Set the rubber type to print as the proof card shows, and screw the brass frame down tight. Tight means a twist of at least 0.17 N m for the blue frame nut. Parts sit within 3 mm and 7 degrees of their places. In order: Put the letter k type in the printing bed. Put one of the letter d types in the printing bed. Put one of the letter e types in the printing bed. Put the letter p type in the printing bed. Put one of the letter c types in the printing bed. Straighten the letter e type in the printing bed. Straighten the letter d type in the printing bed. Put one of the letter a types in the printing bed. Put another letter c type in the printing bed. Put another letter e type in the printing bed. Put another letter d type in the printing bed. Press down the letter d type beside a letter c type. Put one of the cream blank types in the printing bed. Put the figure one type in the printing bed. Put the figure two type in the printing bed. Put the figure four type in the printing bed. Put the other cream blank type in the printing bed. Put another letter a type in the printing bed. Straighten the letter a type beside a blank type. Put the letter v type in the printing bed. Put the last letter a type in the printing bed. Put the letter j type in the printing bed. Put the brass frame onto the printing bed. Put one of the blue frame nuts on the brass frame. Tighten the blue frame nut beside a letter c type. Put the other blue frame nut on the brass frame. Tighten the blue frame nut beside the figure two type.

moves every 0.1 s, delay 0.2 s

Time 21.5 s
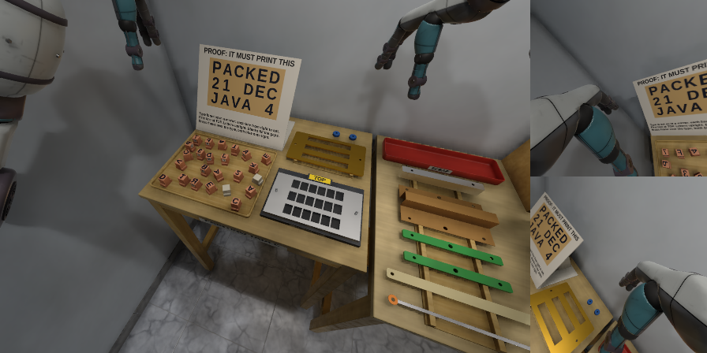C551 R577557371500600500489500599119t521487652i530630654m506630655e654561279 L429548385500600500511500401119t521513652i530370654m506370654e375570296 E494551

hold
E491497
E469488
E438475
E404462
E376451
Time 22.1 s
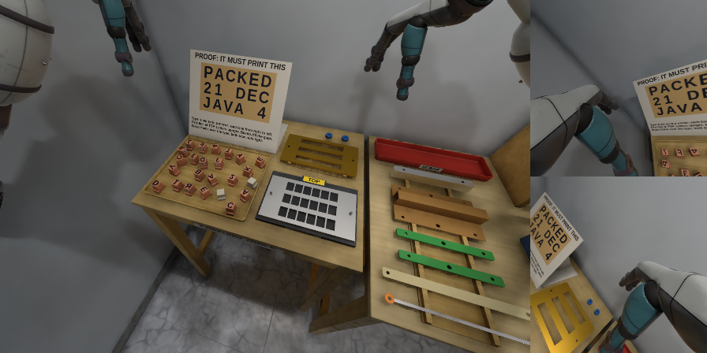C550 R568558375500600500483500599119t521487652i530630654m506630655e651562289 L419549380500600500517500402119t521513652i530370654m506370654e371571287 E490550

E358445
E352443
E359445
E379453
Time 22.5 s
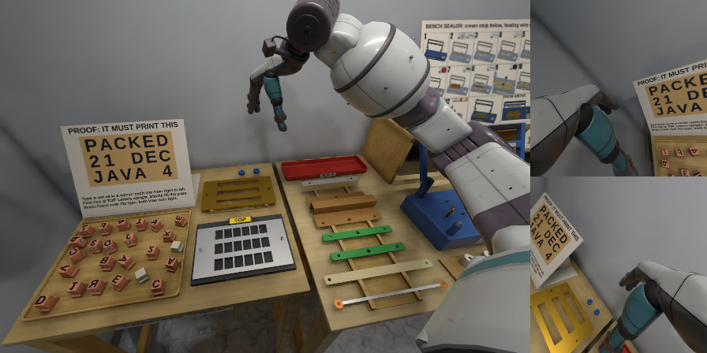C538 R488562388500600500437500577119t521487652i530630654m506630655e603566354 L356553319500600500563500423119t521513652i530370654m506370654e360575215 E460538

E409464
E445478
hold
hold
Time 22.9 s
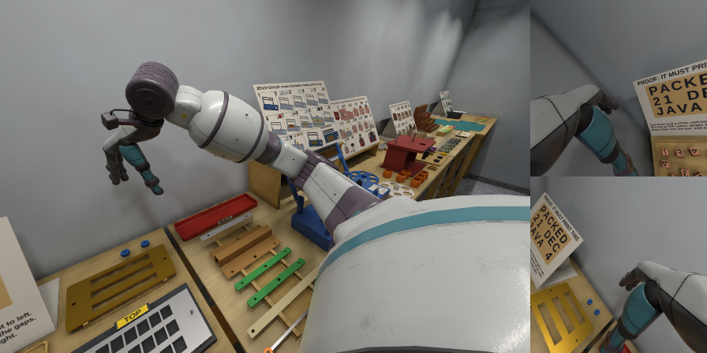C527 R413566362500600500407500537119t521487652i530630654m506630655e530570387 L330557238500600500593500463119t521513652i530370654m506370654e384579149 E432527

hold
hold
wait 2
B499500500
B490498500
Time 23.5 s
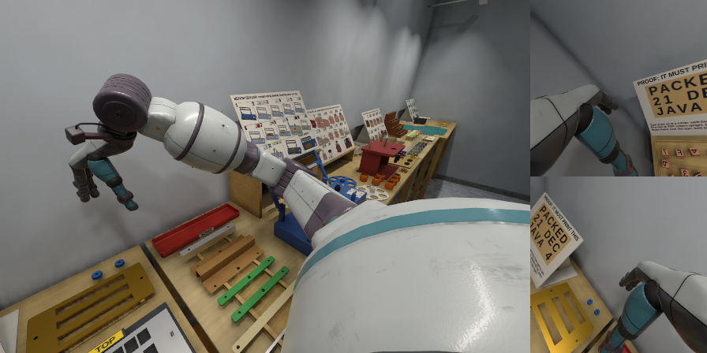C526 R405567357500600500405500532119t521487652i530630654m506630655e521571388 L330557228500600500595500468119t521513652i530370654m506370654e389580142 E428526

B476494500
B462490500
B457489500
B461490500
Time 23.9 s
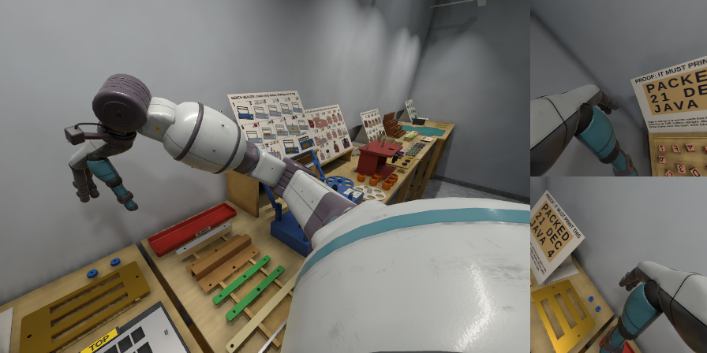C526 R405567357501600500405501532119t521487652i530630654m506630655e520570388 L330559228501600500595499468119t521513652i530370654m506370654e389579142 E428526

B475494500
hold
hold
hold
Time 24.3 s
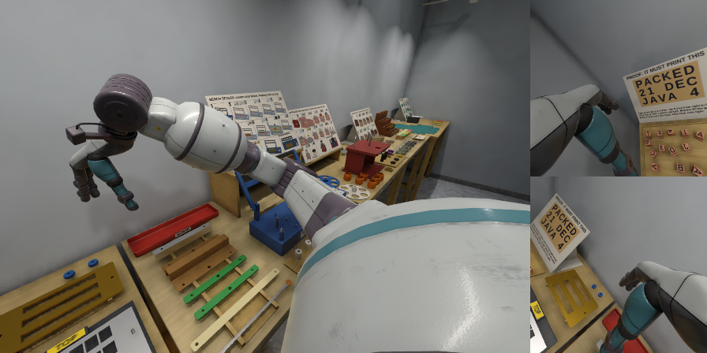C526 R405566357499600500405499532119t521486652i530630654m506630655e518571389 L330556228499600500595501468119t521514652i530370654m506370654e386580142 E428526

hold
hold
hold
hold
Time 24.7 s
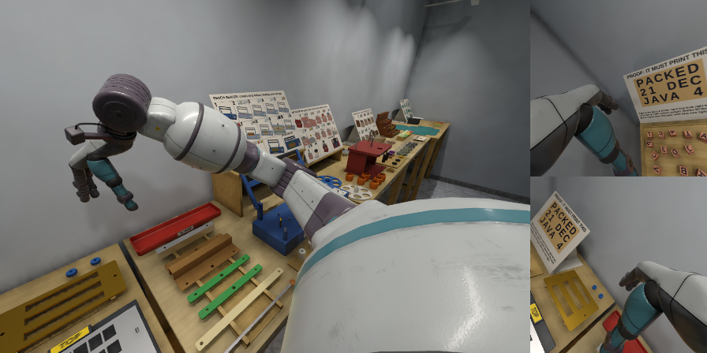C526 R405567357500600500405500532119t521486652i530630654m506630655e521571388 L330558228500600500595500468119t521514652i530370654m506370654e389580142 E428526

hold
hold
hold
E501501
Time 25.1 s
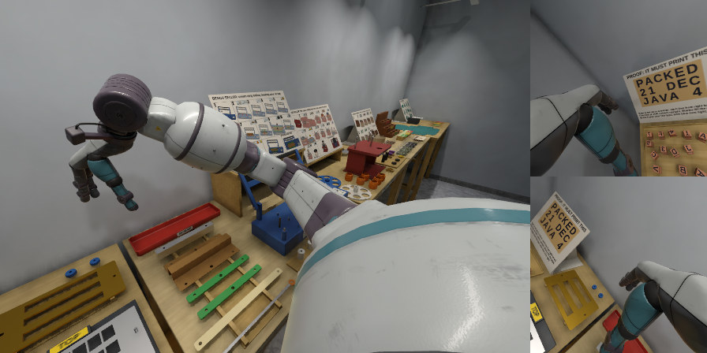C526 R405567357500600500405500532119t521486652i530630654m506630655e521571388 L330558228500600500595500468119t521514652i530370654m506370654e389580142 E428526

E514504
E539512
E572521
E604530
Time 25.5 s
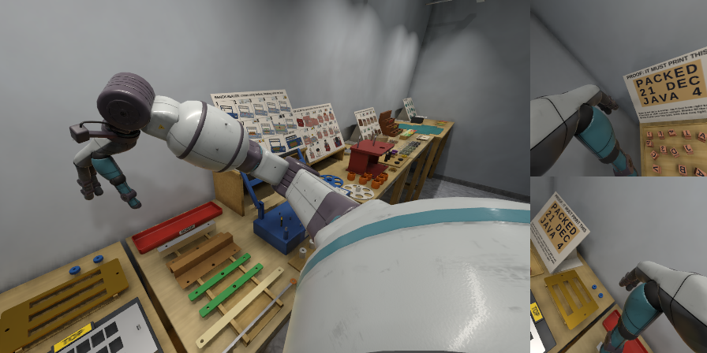C526 R409566359500600500406500534119t521486652i530630654m506630655e525570388 L330557233500600500594500466119t521514652i530370654m506370654e387579145 E430526

E630538
E646543
E650544
E642541
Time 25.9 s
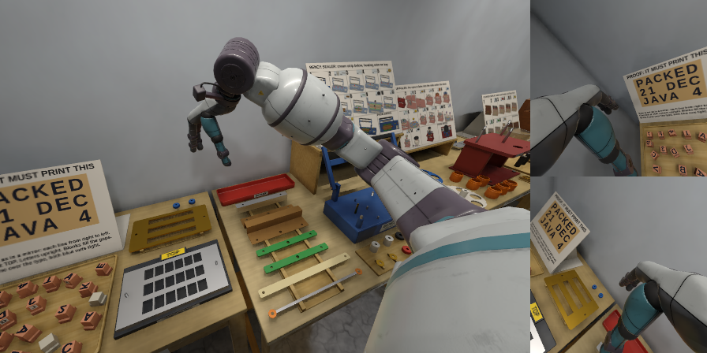C534 R473564386500600500430500571119t521486652i530630654m506630655e590568363 L348554304500600500571500429119t521514652i530370654m506370654e362577201 E455534

E623536
E594527
E558517
hold
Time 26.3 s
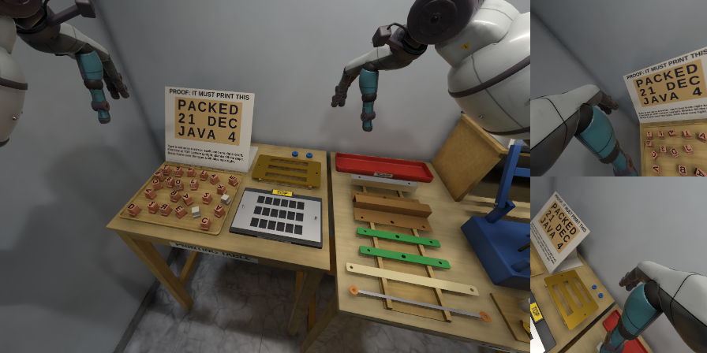C544 R565560375500600500481500598119t521486652i530630654m506630655e649564291 L416551377500600500519500402119t521514652i530370654m506370654e370573283 E489543

hold
hold
hold
hold
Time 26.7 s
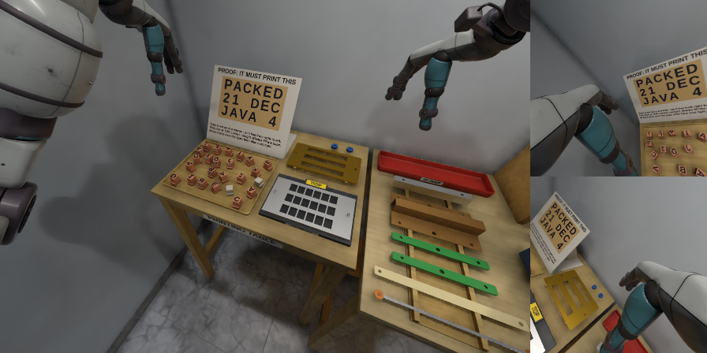C546 R585559365500600500495500600119t521486652i530630654m506630655e657563269 L438550388500600500505500400119t521514652i530370654m506370654e379572302 E497546

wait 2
Li499500500m500506500
Li496500500m500535495
Li494500499m501565470
Li493500499m502561449
Lm503534449
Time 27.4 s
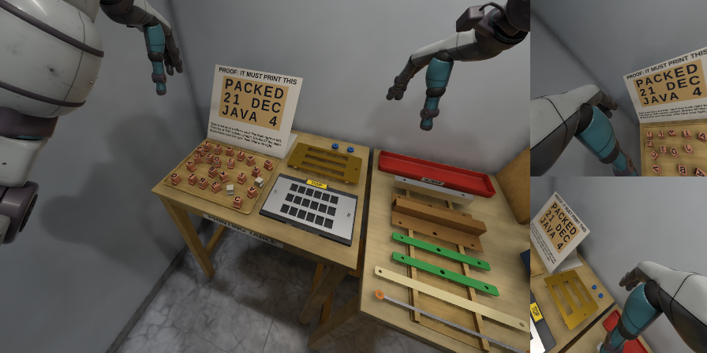C546 R585559365500600500495500600119t521486652i530630654m506630655e657563269 L438550388500600500505500400110t521514652i527371654m506396652e379572302 E497546

Lm502510470
hold
hold
hold
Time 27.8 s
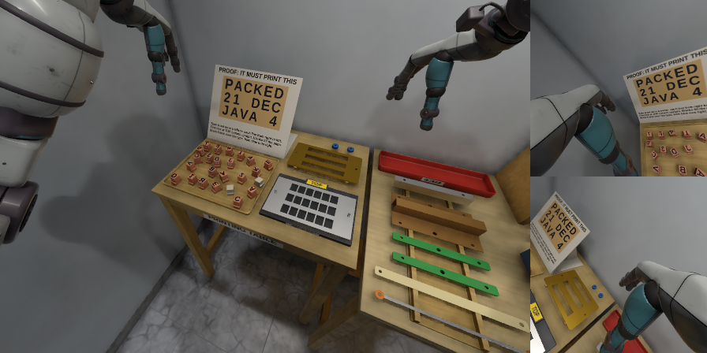C546 R585559365500600500495500600119t521486652i530630654m506630655e657563269 L438550388500600500505500400086t521514652i521370653m509445595e379572302 E497546

Lm500500499
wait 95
L501501500500501500500t500498500i500509502e497498498
L503503499500503500500t500495501i500512502e493495496
L507507498500508500500t500492501i500513501e489495493
L512512496500513500500t500491501i500511500
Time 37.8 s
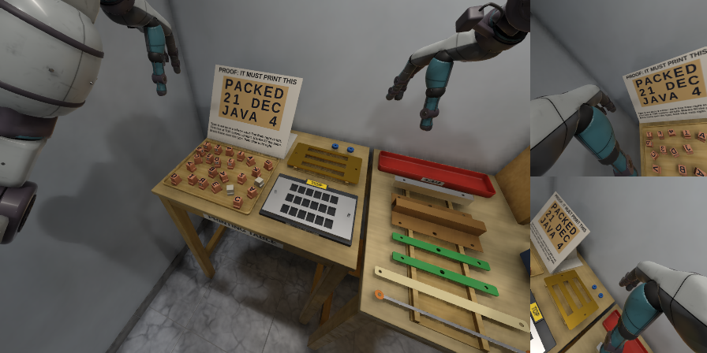C546 R585559365500600500495500600119t521486652i530630654m506630655e657563269 L439550388500600500504500400081t522512652i521376654m509445593e379572302 E497546

L514513495500516499500t500490500i500510500
L516515495500518499500t500490500i500510500
L516515495500518500500t500490500i500510500
L516516495500517500500t500490500i500511500
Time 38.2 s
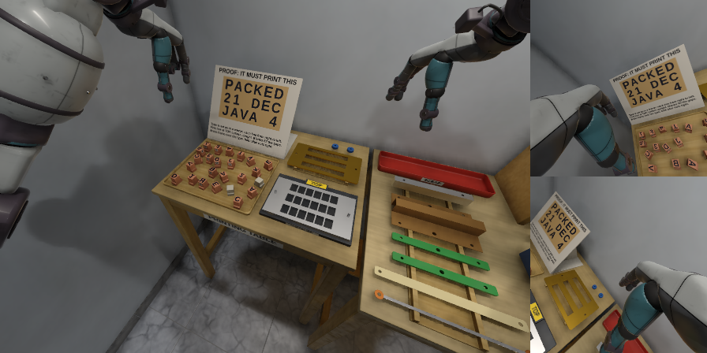C546 R585559365500600500495500600119t521486652i530630654m506630655e657563269 L444555386500600500484500401061t522500653i522391654m509445593e376573299 E497546

L516515495500517499500t500489500i500511500
L515515496500518499500t500489500i501511500
L515516496500518499500t500489500i501510500
L515516496500517499500t499490500i500504500
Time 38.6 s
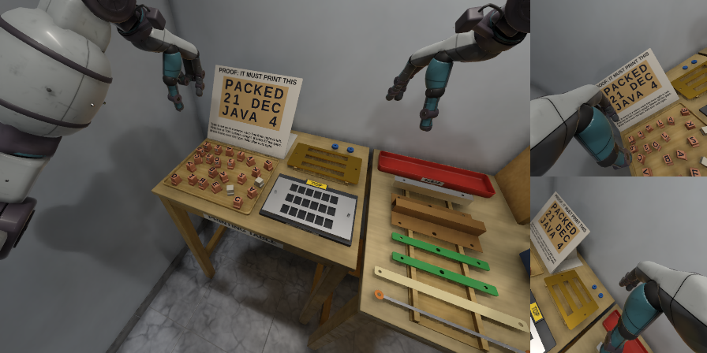C546 R585559365500600500495500600119t521486652i530630654m506630655e657563269 L451562384499600500459500409041t522487653i522406654m509445593e377577298 E497546

L515516495500517500500t500490500i500504500
L515515494499517500500t500490500i500503500e502506499
L514514495499518499500t501494499i501509499m500500499
L514514496500517499500t500501500i500500501m499500500
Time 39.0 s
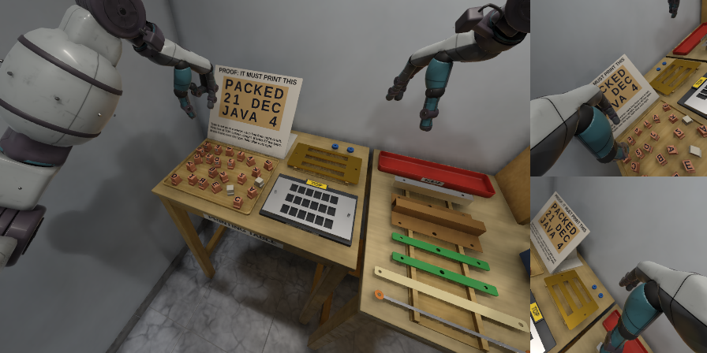C546 R585559365500600500495500600119t521486652i530630654m506630655e657563269 L457569382499600501437500422025t521474653i522413655m509445593e378582297 E497546

L514514496500517500500t500500501i500499500
L514513495500515500500t500494499i501505499
L510509497499510500500t500497500i500499500
L505505498499505500500
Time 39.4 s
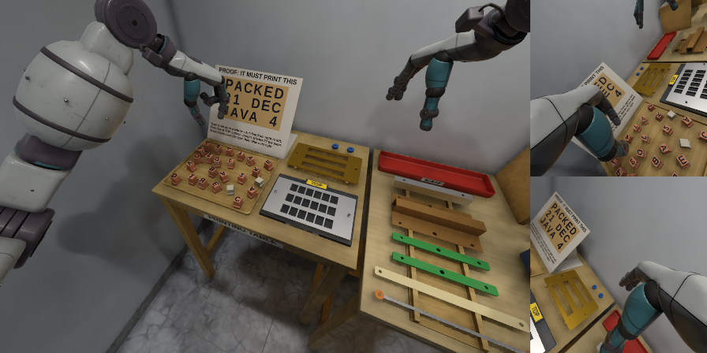C546 R585559365500600500495500600119t521486652i530630654m506630655e657563269 L463574380500600501419500441020t521471654i523416655m508445593e380584297 E497546

L501501499500502500500m501500500
hold
hold
hold
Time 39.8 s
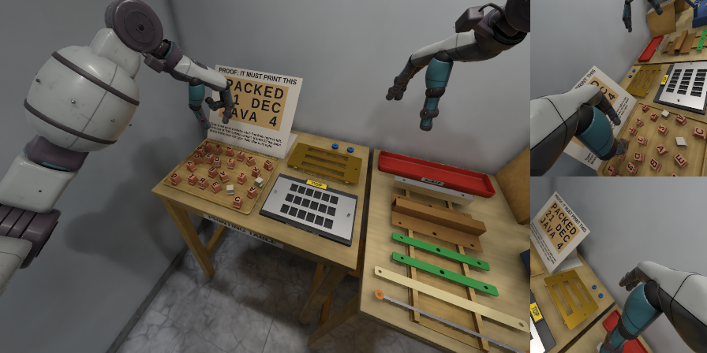C546 R585559365500600500495500600119t521486652i530630654m506630655e657563269 L465576379500600500415500447019t521469653i523415655m509445593e382585298 E497546

L501501500500501500500
L503502499500503500500
L507506498500508500500
L512511497500513500500
L515514496500516500500
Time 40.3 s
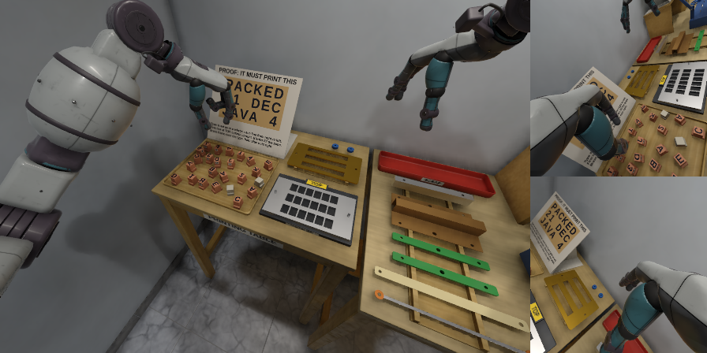C546 R585559365500600500495500600119t521486652i530630654m506630655e657563269 L466577379500600500414500450019t521469653i523415655m509445593e382586298 E497546

L516515496500517500500
L516515496499517500500
L515515496499517500500
L515514496500518500500
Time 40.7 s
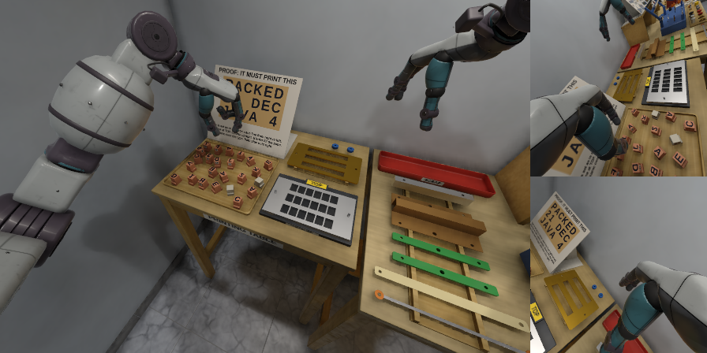C546 R585559365500600500495500600119t521486652i530630654m506630655e657563269 L472583377500600501404500471019t521469653i523415655m509445593e386588300 E497546

L515514496500518500500
L516514495500517500500
L516515495500517500500
L517514495499517500500
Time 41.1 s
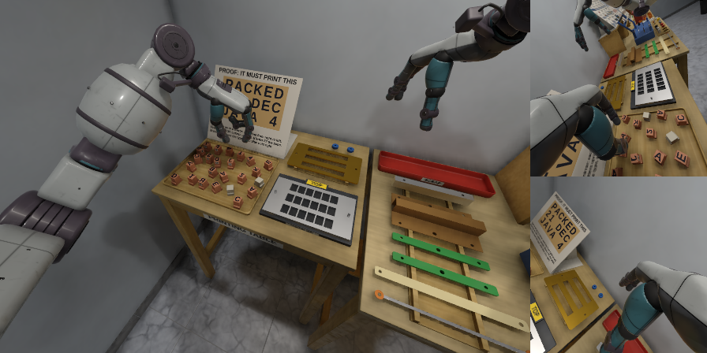C546 R585559365500600500495500600119t521486652i530630654m506630655e657563269 L479589375500600500400500497019t521469653i523415655m509445593e392589302 E497546

L516514495499517500500
L516514495500517500500
L516515495500517500500
L516514495500517500500
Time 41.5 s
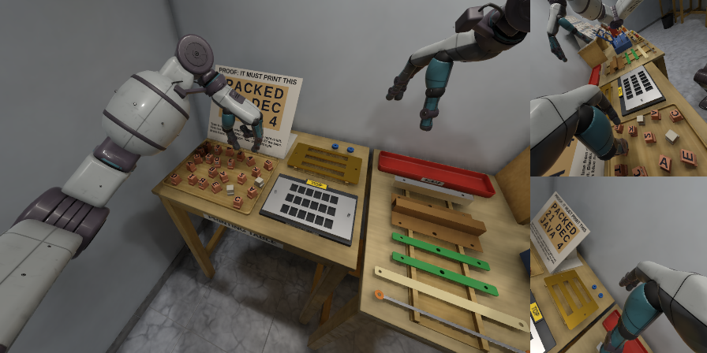C546 R585559365500600500495500600119t521486652i530630654m506630655e657563269 L486595373500600500403500522019t521469653i523415655m509445593e399591305 E497546

L514513495500515500500e509494508
L509508497500510500500e501489507
L503504499500505501500e497489504
L501501500500502500500
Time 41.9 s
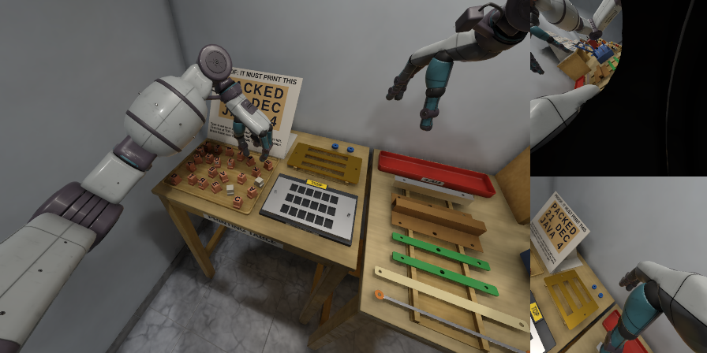C546 R585559365500600500495500600119t521486652i530630654m506630655e657563269 L492601371500600500410500544019t521469653i523415655m509445593e405590308 E497546

hold
hold
hold
hold
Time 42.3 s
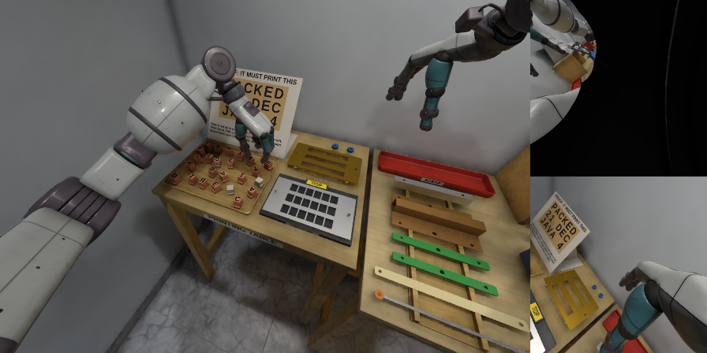C546 R585559365500600500495500600119t521486652i530630654m506630655e657563269 L492602371500600500412500547019t521469653i523415655m509445593e405588309 E497546

hold
L500501499
L500503499500501500500
L500505499500502500500
L500506499
L500506499500502500500
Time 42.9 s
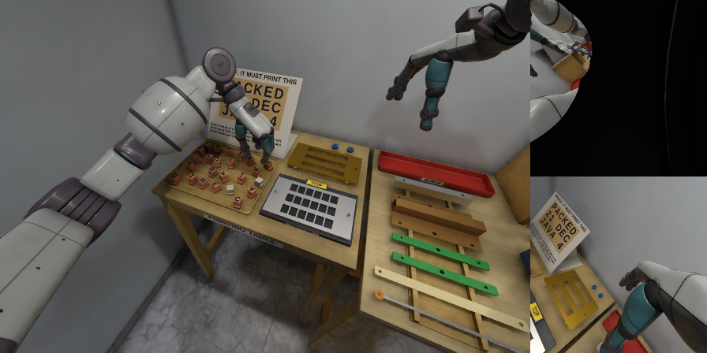C546 R585559365500600500495500600119t521486652i530630654m506630655e657563269 L492602371500600500412500548019t521469653i523415655m509445593e405588309 E497546

L500505500
L500505500500502500500
L500506500
L500506500500502500500
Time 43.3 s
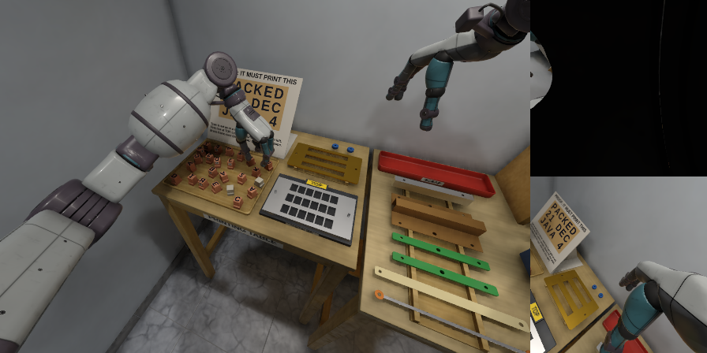C546 R585559365500600500495500600119t521486652i530630654m506630655e657563269 L492605370500600500413500550019t521469653i523415655m509445593e405589309 E497546

L500506500
L500506500
L500506500500501500500
L500506499
